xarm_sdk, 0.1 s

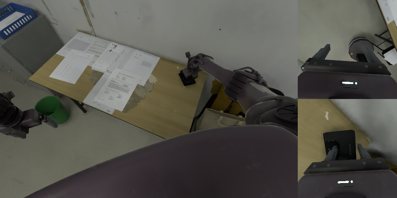R 597 -522 51, 31 -38 -87, -8 -92 38, 66. L 441 325 242, 0 0 -100, 0 -100 0, 110. Camera 118 -24 808, 46 -18 -87, -36 -93 0
right.set_servo_cartesian([596.9, -521.5, 50.7, 156.5, -18.5, 3.1])
right.set_gripper_position(508)
left.set_servo_cartesian([440.7, 325.4, 242.5, -180.0, 0.1, 0.0])
left.set_gripper_position(850)

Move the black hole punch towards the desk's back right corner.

right.set_servo_cartesian([588.6, -511.8, 76.3, 156.4, -18.5, 3.1])
left.set_servo_cartesian([440.9, 325.1, 242.5, -180.0, 0.2, 0.0])
